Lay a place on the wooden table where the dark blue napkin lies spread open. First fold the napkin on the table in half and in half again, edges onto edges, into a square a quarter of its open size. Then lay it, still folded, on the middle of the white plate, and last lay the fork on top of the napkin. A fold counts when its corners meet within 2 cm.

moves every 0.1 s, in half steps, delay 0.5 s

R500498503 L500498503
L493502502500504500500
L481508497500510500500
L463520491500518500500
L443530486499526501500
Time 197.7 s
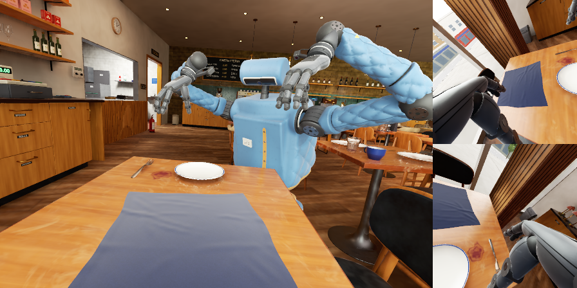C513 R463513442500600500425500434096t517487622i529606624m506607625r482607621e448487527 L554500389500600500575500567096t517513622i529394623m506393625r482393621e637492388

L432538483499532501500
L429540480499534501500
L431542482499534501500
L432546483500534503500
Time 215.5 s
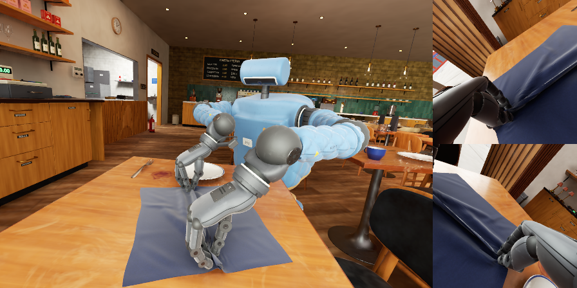C513 R484567393499600500406499465000t516537624i524548624m506548625r487548621e486514478 L502567329501600501596499527001t517466625i524448625m506450625r487448621e587517379

Lm500510494
hold
L503510503
Lm500509495
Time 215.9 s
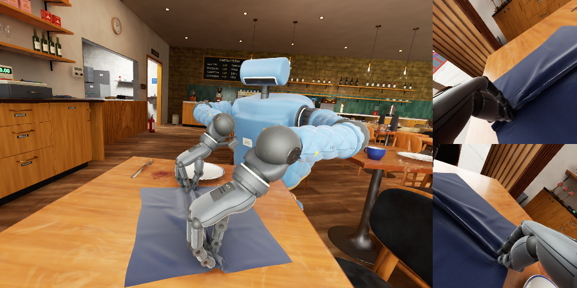C513 R484567393499600500406499465000t516537624i524548624m506548625r487548621e486514478 L502567329501600501596499527000t516464626i524449625m506451626r487452621e586517379

hold
hold
hold
hold
hold
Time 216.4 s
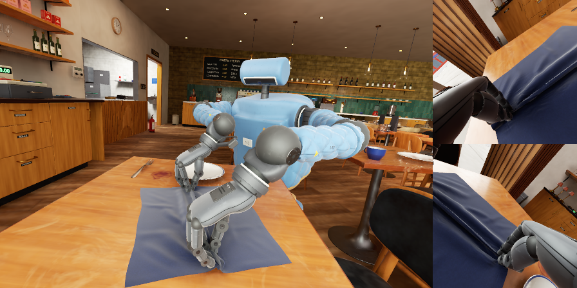C513 R484567393499600500406499465000t516537624i524548624m506548625r487548621e486514478 L502567329501600501596499526000t516463625i524451624m506451625r487452621e587517379

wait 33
R500492503 L501496501
R499476501 L501480501499500501500
R496448499499498501500 L500450500498498506500
R494426500496496504500 L501424501498498506500
R491418498496496504500 L500416500496498504500
R488422492499496504500 L497422497496498504500
R482426487498494506500 L494426492496496507500
R478430483494492510500 L494428489495494512500
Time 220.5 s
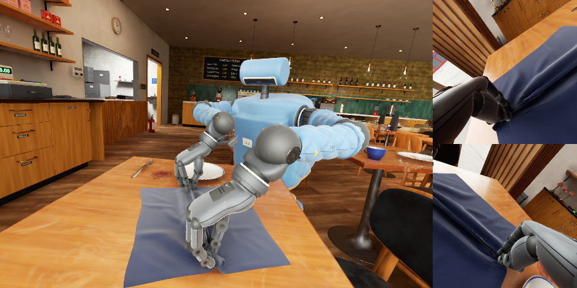C513 R484565393500600500406500465000t516537624i524549624m506548625r487548621e486513478 L502566329501600501596499527000t515463625i524451624m506451625r487452621e587517379

R472436480490490518500e514472499 L492436488493490517500e507480501
R469440475487486523500 L492442485490488523500
R463444470486484525500 L492446482490486526500
R460450467486484525500 L488448481489486528500
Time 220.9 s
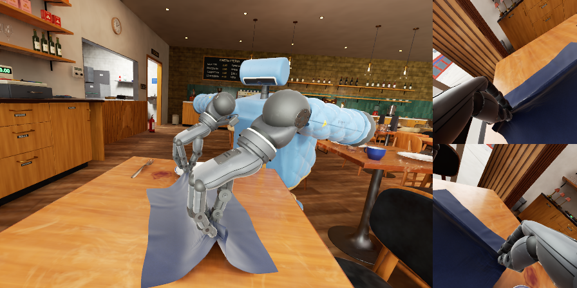C513 R482549391497600498407496462000t516537624i524548624m506548625r487548621e487505479 L501550328497600498596504528000t515463625i524451624m506451625r487452621e588511379

R457450467486484525500 L489448479489486528500
R458452469486484522500 L489450479490486526500
R467462476488488519500 L492460485491490519500
R479474487491492513500 L493474493494494513500
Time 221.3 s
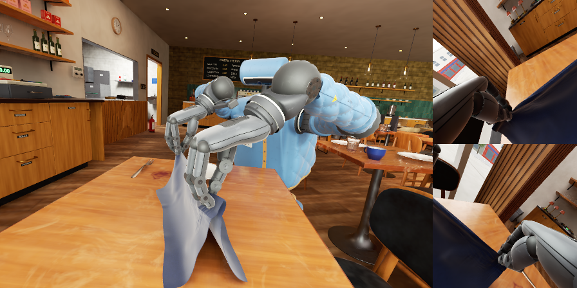C513 R475535385485598491412483456000t515537624i524548624m506548625r487548621e489498479 L499536324484598492592517534000t515463625i524451624m506451625r487452621e591506379

R491486495 L496486499
hold
hold
L502498504
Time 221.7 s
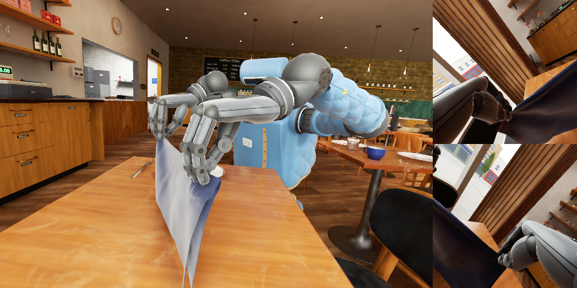C513 R465523376468592478424461448000t515537624i524548624m506548625r487548621e490496479 L495524318465592481582540542000t515463625i524451624m506451625r487452621e595506378

hold
hold
hold
R501500508 L502498504
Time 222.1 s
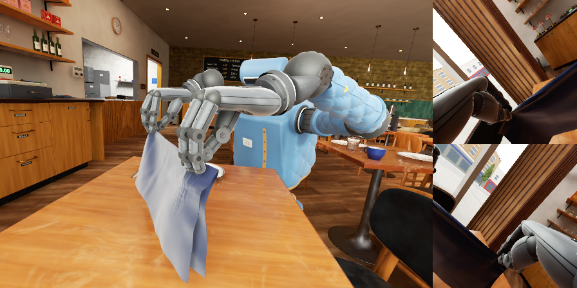C513 R462521374465590475427457447000t515537624i524548624m506548625r487548621e490496479 L494521317461590479579544543000t515463625i524451624m506451625r487452621e595506378

hold
R500498506
hold
hold
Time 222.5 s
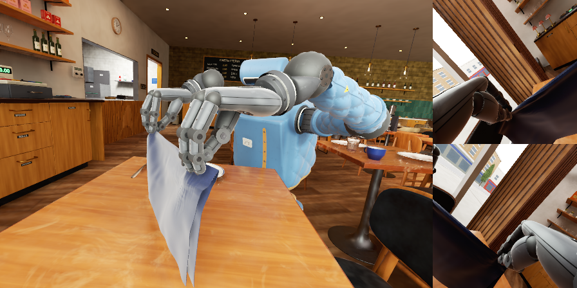C513 R463521374465590475427457447000t515537624i524548624m506548625r487548621e490496479 L494522317461590479579544543000t515463625i524451624m506451625r487452621e595506378

hold
hold
hold
hold
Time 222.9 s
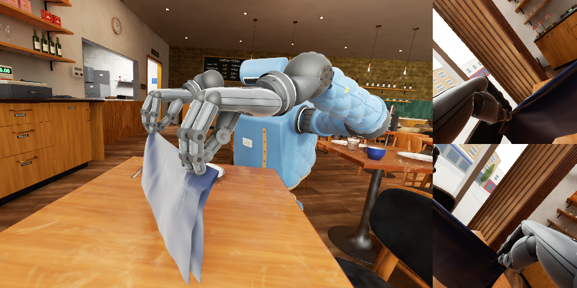C513 R463521374465590475427457447000t515537624i524548624m506548625r487548621e490496479 L494522317462590479579544543000t515463625i524451624m506451625r487452621e595506378

hold
hold
hold
hold
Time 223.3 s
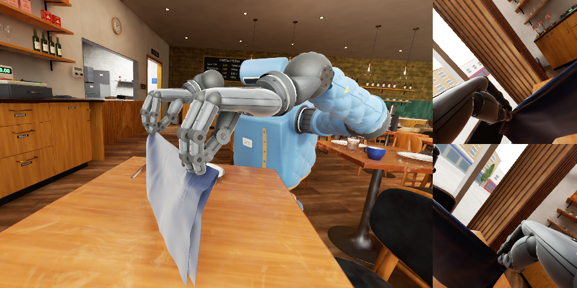C513 R463521374465590475427457447000t515537624i524548624m506548625r487548621e490496479 L494522317462590479579544543000t515463625i524451624m506451625r487452621e595506378

R502510507 L502508504500498500500
R506524508 L505522507
R519540514 L518536516
R538546523499498501500 L535542523e551516497
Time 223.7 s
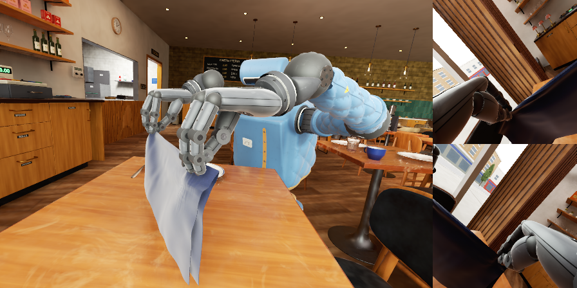C513 R463521374465590475427457447000t515537624i524548624m506548625r487548621e490496479 L495522317462590479579544543000t515463625i524451624m506451625r487452621e595506378

R559538536 L559536536
R575528545500498500500e476524509 L575526545
R582524549e485532502 L582520549
R582522549 L584522550500500500500
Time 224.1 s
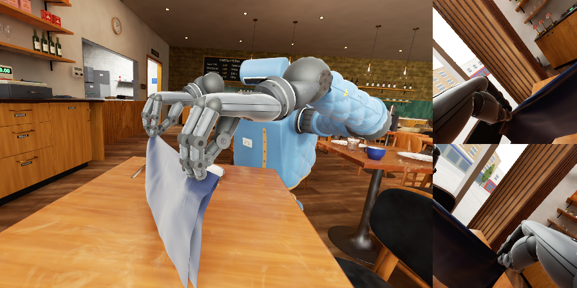C513 R463524375465590474427457447000t515537624i524548624m506548625r487548621e488498479 L495524317462590479579544543000t515463625i524451624m506451625r487452621e596507378

R582522549501498499500 L584524550
R584522547 L582522549
R581528548e514514491 L578528548
R576536544e519514488 L573534544
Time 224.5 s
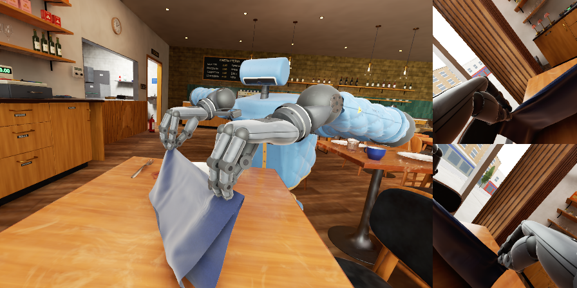C513 R478533382465590473428456446000t515537624i524548624m506548625r487548621e481502482 L509533325461590478579544543000t515463625i524451624m506451625r487452621e619511379

R562544536501500501500e519522488 L563544537
R550550528e519530488 L550550531
R544556526e518542489 L541554526
R541558526e515560492 L540556525
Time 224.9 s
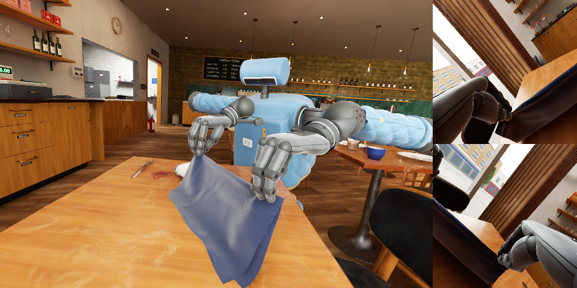C513 R493538391465590473429456446000t515537624i524548624m506548625r487548621e480505482 L525538334461589478578545543000t515463625i524451624m506451625r487452621e635513383

R540558525e515576495 L540558525
R538554523e518580497 L537554525
R529540518e517564502 L528540520
R518526513e511538502 L518524513
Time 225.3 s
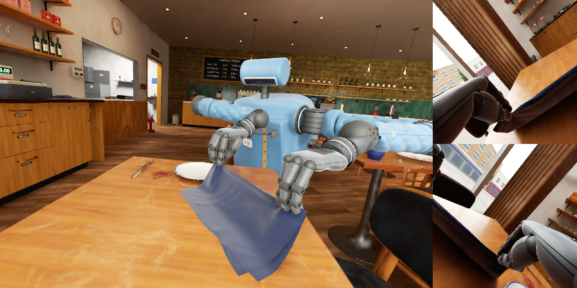C513 R507548399465590473429456445000t515537624i524548624m506548625r487548621e484509480 L539548341461590478578544543000t515463625i524451624m506451625r487452621e649515391

R509512508 L509512508
hold
hold
hold
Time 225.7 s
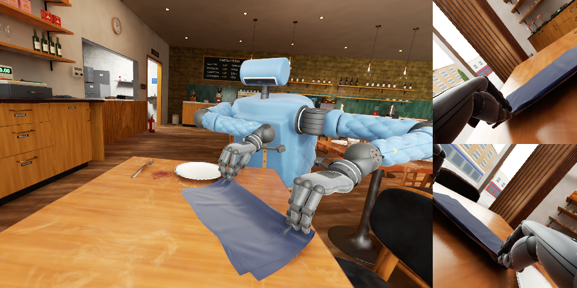C513 R516561404465590473429456445000t515537624i524548624m506548625r487548621e488524478 L547561346462590478579544543000t515462625i524451624m506451625r487452621e656515396

hold
hold
R500496500 L499494501
hold
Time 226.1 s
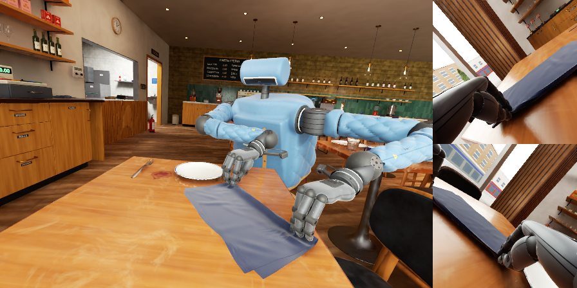C513 R518565405465590473429456445000t515537624i524548624m506548625r487548621e490528478 L550565348461590478579544543000t515462625i524451624m506450625r487452621e657515397

R500496500
hold
hold
hold
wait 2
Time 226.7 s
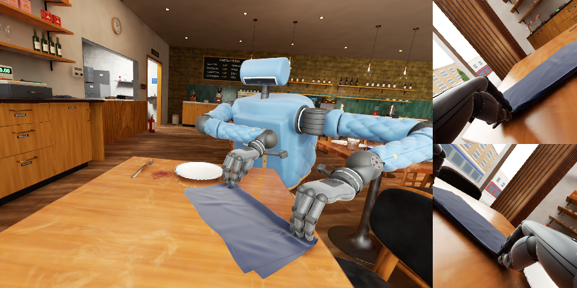C513 R518565405465590473429456445000t515537624i524548624m506548625r487548621e490528478 L550565347462590478579544543000t515462625i524451624m506450625r487452621e657515397

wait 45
Rt504524490i499489495m500496497r500503501 Lt505472488i499512494m500507495r500497500
Rt502505497i501506500m500510500r499511501 Lt503493496i500495500m500492499r499486502
Rt501484500i502524501m500527502r498526501 Lt502515499i502477501m500475501r498477501
Rt501476500i502526500m500527500r498522500 Lt503522500i502475501m500475500r498477500
Rt501476501i502523500r499513499 Lt502526500i502478499m500481499r499486499
Rt501488500m500508499r499509499 Lt500514499i501489499r499492499
Rt500492500i500504500 Lt500509499r499495499
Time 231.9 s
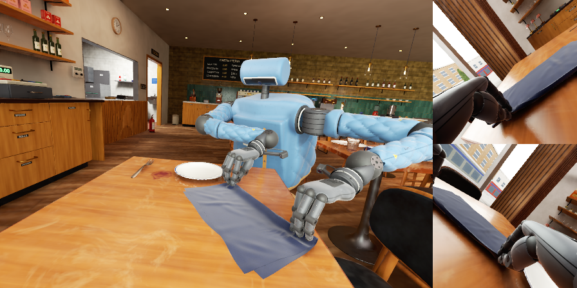C513 R518565405465590473429456445000t515537624i524548624m506548625r487548621e490528478 L550565347462590478579544543000t514462625i524451625m506449626r487452621e657515397

Rt500493500m500501500 Lt499507500
Rt500492500
Lt499507501r500499500
Rt500492501
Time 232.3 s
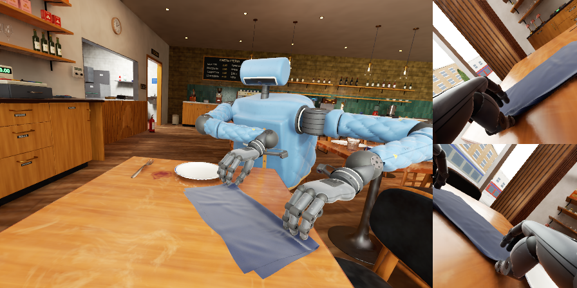C513 R518564405465590473429456445036t517522623i526574625m506575625r485572621e490528478 L549564347461590478579544543035t517477624i526427625m506425625r485428622e657515397

Rt500492501 L501502501t499507501
R503494505501498499500t500491501 L503494503501500499500
R505482507504498496500 L504482504504500496500t499507501
R503462505505500491500 L504462501505498491500
R499440501509500487500t500501500e494468498 L500440500508500485500t500499500
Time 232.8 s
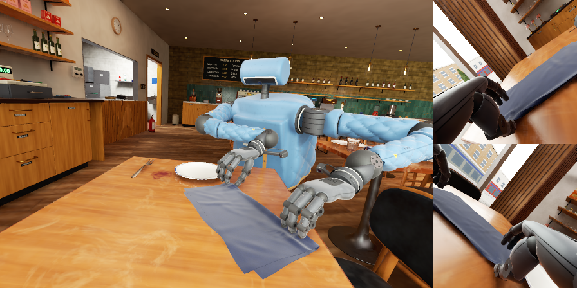C513 R518564405465590473429456445043t517518623i526578625m506578625r485578621e490528478 L549564347461590478579544543043t517482623i526422625m506422624r485423621e657515397

R476442484510494485500t500505500e479442503 L477442487508502485500t501496499
R445462457509486490500e462434512 L442460462506502487500
R421480438508482491500t500504500e460456518 L420480442506500490500t501497500
R415490433507480493500e468484517 L413490436505500491500
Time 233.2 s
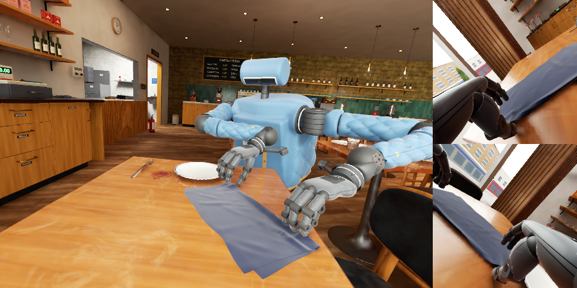C513 R519560405468592475428460444051t517510624i526578625m506578625r485578621e489527478 L550561347465592481580540545050t516489624i526422625m506422624r485422621e657515397

R415494433505478494500e478498513 L411494437502500491500
R415496433505478494500e489502506 L411494437502498491500
R420504437505482494500e504508498 L420502442502498494500
R433514446502486494500e516514491 L430514452501500496500
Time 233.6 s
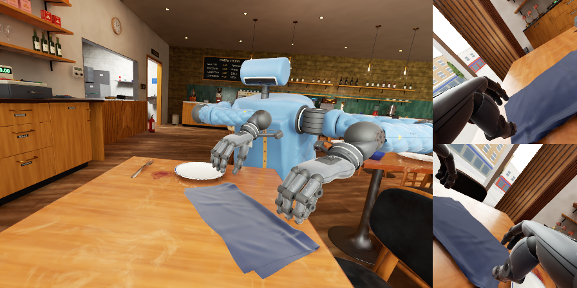C513 R511553399477595480429470436047t517514624i526578625m506578625r485578621e485517479 L542553342473595486584530546046t517485623i526422625m506422624r485422621e650515391

R455528460500490497500e522520487 L451526465
R472538475 L468536479
R485536484 L481536488
R492526491 L488526495
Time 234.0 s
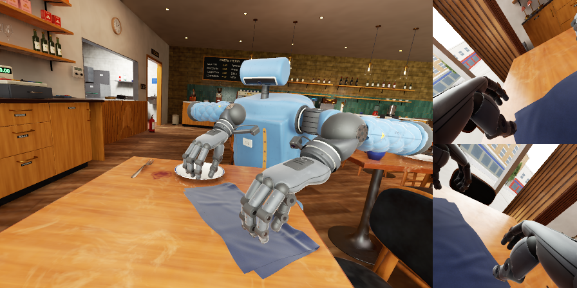C513 R493552383485597483438477425045t517516624i526578625m506578625r485578621e480514482 L523552327480597490585522547045t517484624i526422625m506422624r485422621e626515380

R497516497 L496512499
L499502501
hold
hold
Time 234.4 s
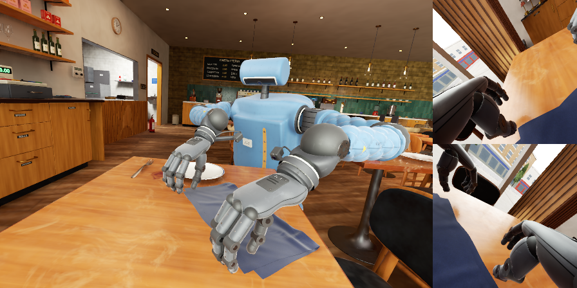C513 R484559375489598483442480421045t517516624i526578625m506578625r485578621e483517480 L513559320481598491586521547045t517484624i526422625m506422624r485422621e609517377

L500496503
hold
hold
R500496506
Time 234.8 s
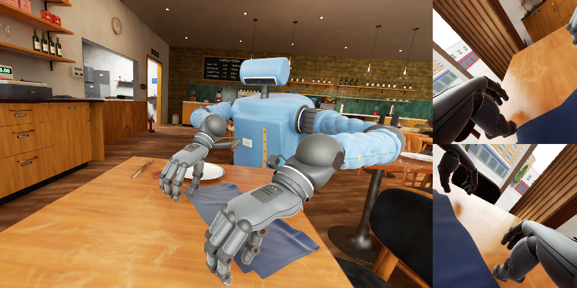C513 R484562374488598483442479421045t517516624i526578625m506578625r485578621e485519479 L512562320481598490586521547045t517484624i526422625m506422624r485422621e607519377

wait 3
R502498504 L502498504
R502504504 L502502507
R502510504 L501508508
R499512504 L500510506
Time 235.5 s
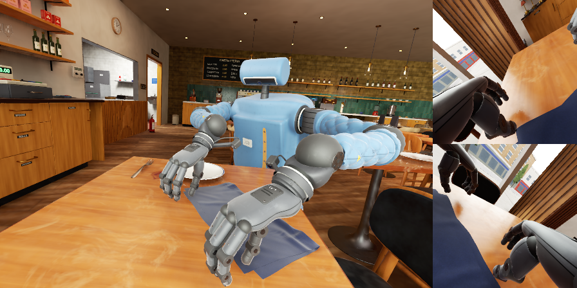C513 R483562374488598483442479421045t517516624i526578625m506578625r485578621e485520479 L512562319481598490586521547045t517484624i526422625m506422624r485422621e607519377

R499510504 L499508504
R500506503 L499504504
hold
R500502503 L500498503
L500500503
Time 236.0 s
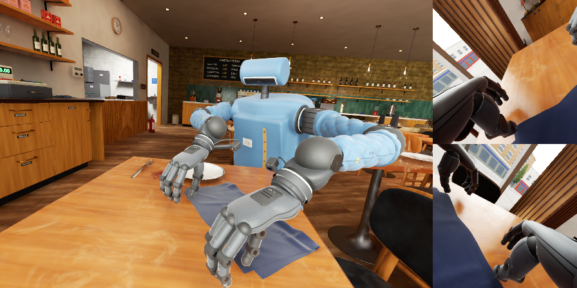C513 R484564374488598483442479421045t517516624i526578625m506578625r485578621e485520479 L512564320481598490586521547045t517484624i526422625m506422624r485422621e607519378

hold
hold
hold
Lt499500500
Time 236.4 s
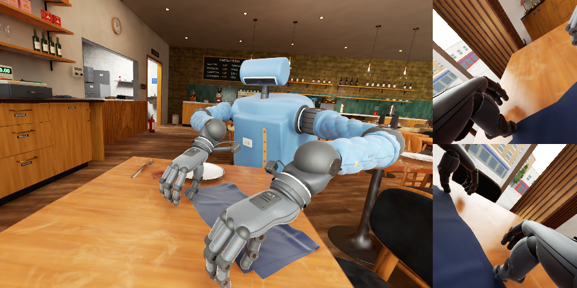C513 R483565374488598483442479421045t517516624i526578625m506578625r485578621e485521479 L512565320481598490586521547045t517484624i526422625m506422624r485422621e607520378

hold
R502500504
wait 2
L503500503
L506500500
L511500499
L518500497
L521502497t500502500
L522502496
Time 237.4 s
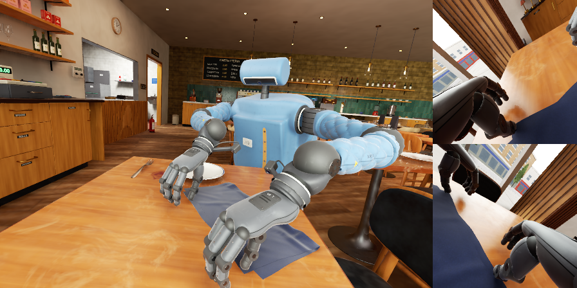C513 R484565374488598483442479421045t517516624i526578625m506578625r485578621e486521479 L512565320481598490586521547045t516484624i526422625m506422624r485422621e607520378

R499498504t500499500 L522504496
L518504497t500503500
R500500503 L514506499t499504500
hold
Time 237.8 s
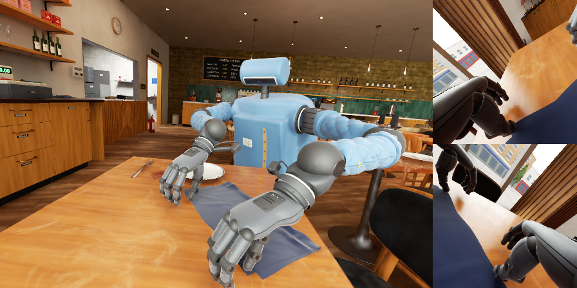C513 R484565374488598483442479421045t517516624i526578625m506578625r485578621e486521479 L514565320481598490586521547044t517483624i526422625m506422624r485422621e608520378

Lt498506500
hold
Lt498507500
R500498503 L503502503t498507501
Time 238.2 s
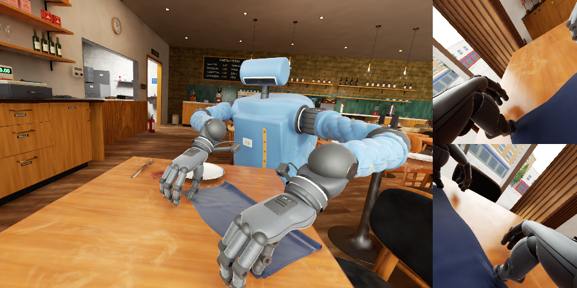C513 R483565374488598483442479421045t517516624i526578625m506578625r485578621e485521479 L517566318481598490585522547043t518482623i526422625m506422624r485422621e611521378

R500492503 L503498503
R499484501 L501488501
R497470500 L501476501
R497462503 L499464501t499501500
R499468504 L497466503t500497500
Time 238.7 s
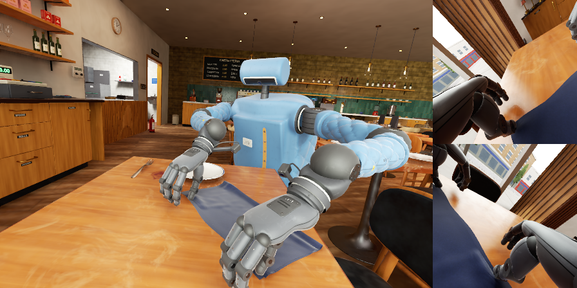C513 R484565374488598483442479421045t517516623i526578625m506578625r485578621e486522479 L518566318481598490585521547044t517482623i526422625m506422624r485422621e612521378

R497480503 L497478503t501496500
L499488501
R500494503
hold
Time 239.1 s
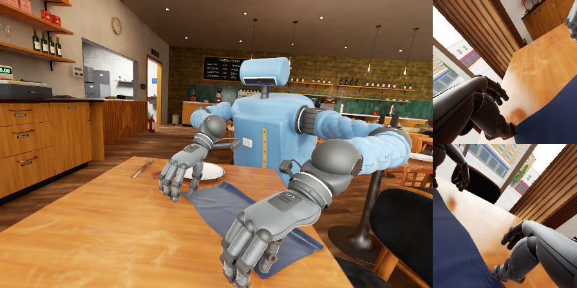C513 R483562373488598483442479421045t517516624i526578625m506578625r485578621e486520479 L518563317481598490586521547049t516488624i526422625m506422624r485422621e612520378

hold
hold
hold
L502498504
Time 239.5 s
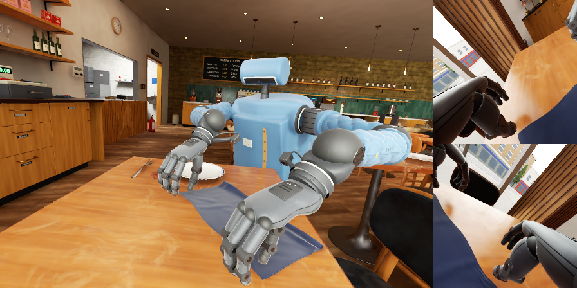C513 R483558373488598483442479421045t517516624i526578625m506578625r485578621e485518479 L518559317481598490586521547046t517485624i526422625m506422624r485422621e611518378

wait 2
R501496508 L500496506t500501500i500499500m500499500r500499500
R500490521503496500500 L501494511500504497500t500506500i501494500m500494500r499493500
R500484540503492500500 L500490518500508497500t500512500i501488500m500488500r499488500
R501472565504486498500e429484541 L498484530499514499500t500516500i501484500m500484500r499484500
R501464586505482497500e416476556 L497482540500518497500t501515500i502483500m500483500r499484500
R500460599508480497500e419478564 L498482544500522497500t500516498i502484499m500483500r499486500
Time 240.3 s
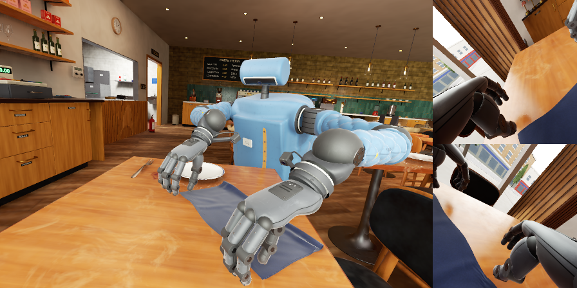C513 R483558373488598483442479421045t517516624i526578625m506578625r485578621e486518479 L518559317481598490586521547046t517484624i526422625m506422624r485422621e611518378

R500460602510478495500e428484567 L497482546500522497500t500513498i501489499m500487500
R500464596508478497500e439486566 L496486550498524496500m500493500r499494500
R501470586508482497500 L495488554498528496500r500495500
R501478571508486497500 L496490558501530496500
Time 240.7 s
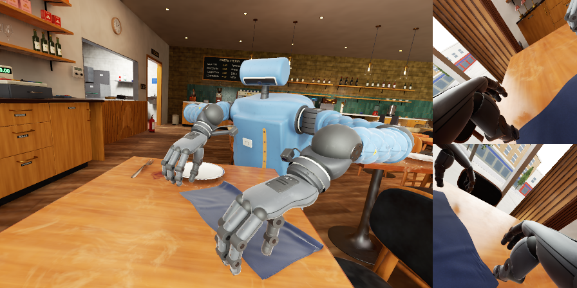C513 R483554383490598484449481416046t517516624i526578625m506578625r485578621e475516485 L518558322482598491589520540073t517498624i528408625m506408624r483408621e612518378

R502486555507488498500 L497496564501534493500
R500490548506488500500 L496498568500536494500
R500490548504490498500 L494498570500536494500
R501490547504490498500 L496496568500536494500
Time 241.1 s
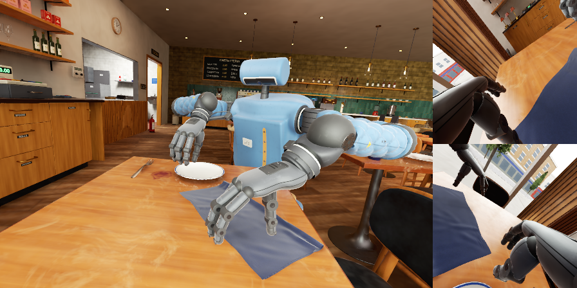C513 R483547404494599488462486408046t517516624i526578625m506578625r485578621e458512500 L517555332483598493596518523096t517513622i529396624m506393625r482396621e614517378

R501492547504490498500 L494498570500538494500e483498498
R501492547504490498500 L494498570500536494500
R500492545504490498500 L494498570500536494500
R500492545504490498500 L494498570500536494500
